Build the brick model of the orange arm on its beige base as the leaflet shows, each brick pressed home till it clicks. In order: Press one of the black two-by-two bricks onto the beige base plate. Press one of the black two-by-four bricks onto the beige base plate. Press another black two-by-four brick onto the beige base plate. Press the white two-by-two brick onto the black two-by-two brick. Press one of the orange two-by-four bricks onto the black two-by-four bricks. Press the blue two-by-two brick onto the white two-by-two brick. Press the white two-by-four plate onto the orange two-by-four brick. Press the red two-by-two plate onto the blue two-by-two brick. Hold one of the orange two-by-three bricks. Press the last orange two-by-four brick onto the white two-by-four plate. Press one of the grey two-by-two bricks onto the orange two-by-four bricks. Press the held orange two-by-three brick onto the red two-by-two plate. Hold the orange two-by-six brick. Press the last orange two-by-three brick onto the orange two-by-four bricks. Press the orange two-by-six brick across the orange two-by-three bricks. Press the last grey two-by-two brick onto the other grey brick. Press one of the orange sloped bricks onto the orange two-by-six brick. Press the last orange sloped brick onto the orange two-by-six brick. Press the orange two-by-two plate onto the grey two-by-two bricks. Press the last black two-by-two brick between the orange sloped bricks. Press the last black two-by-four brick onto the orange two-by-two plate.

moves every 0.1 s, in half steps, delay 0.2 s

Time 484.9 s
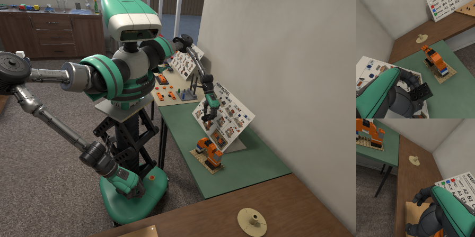C537 R475673360500600500599500486049t515515625i523579625m506579625r490540566l479539559e387576386 L566678498492599491444503583025t515473624i524432625m507433625r490457556l478458551e523605596

L502496453
L501496436
L503492420498498502500
L507488409
L506486405498498502500
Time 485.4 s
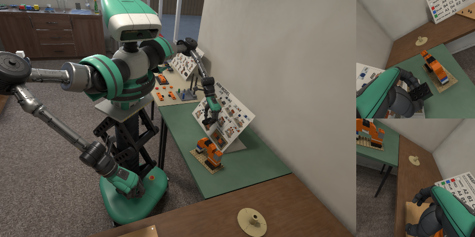C537 R475673360500600500599500486049t515515625i523579625m506579625r490540566l479539559e387576386 L566677481490599490443503582025t515473624i524432625m507433625r490457556l478458551e534610588

L504486405496496501500
L509492408
L514498413498498500500e545514423
L519502418
L524506423498500500500
